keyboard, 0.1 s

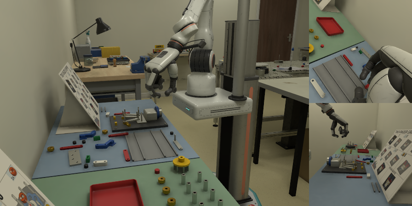R 26 268 1014, 0 100 -1, -82 -1 -57, 10, tips 24 44 155, 25 89 157, 9 61 105, -14 57 94, -30 55 84. Base. Camera 1264, -1 28 96, 100 2 0

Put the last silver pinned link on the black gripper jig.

> d8 f5 s6 e4
